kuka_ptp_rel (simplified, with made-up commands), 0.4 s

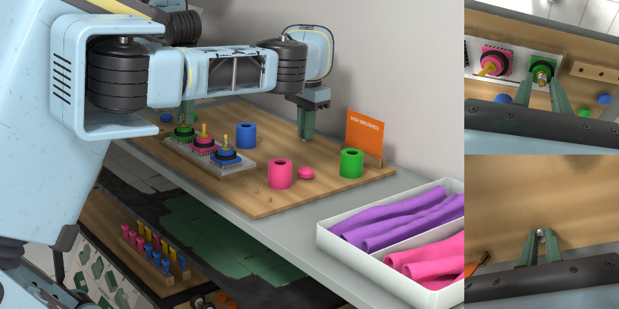R joints 113 2 -92 47 -93 84 -135, 638 -38 29, 0 0 -100, 0 100 0, 14. L joints 125 30 -100 125 90 -81 93, 381 88 83, 1 0 -100, 1 100 0, 29. Torso joints 379. Base. Camera -385 -1217 612, 52 76 -38, 82 -57 0

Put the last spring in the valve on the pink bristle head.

R: PTP_REL {A1 3.36, A2 6.52, A3 1.00, A4 18.51, A5 0.91, A6 3.33, A7 11.81}
R: GRIP(9.4)
L: PTP_REL {A1 3.88, A2 5.82, A3 3.54, A4 1.67, A5 5.70, A6 -3.45, A7 2.81}
L: GRIP(62.7)
